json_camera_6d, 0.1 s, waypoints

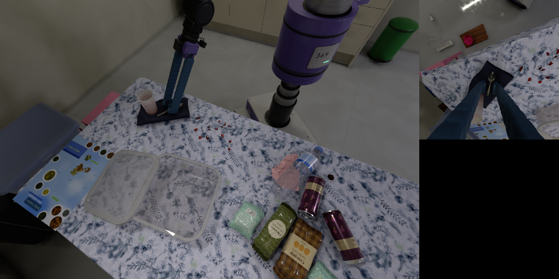R -186 -163 918, -36 69 63, 54 70 -47, 26. Camera 720, -5 -53 -85
{"arm": {"position": [-0.186, -0.163, 0.918], "rotation": [0.765, -0.169, 0.622, 0.536, 0.702, -0.469], "gripper": 0.026}}

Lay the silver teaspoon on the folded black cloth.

{"arm": {"position": [-0.187, -0.168, 0.910], "rotation": [0.765, -0.164, 0.622, 0.535, 0.699, -0.474], "gripper": 0.034}}
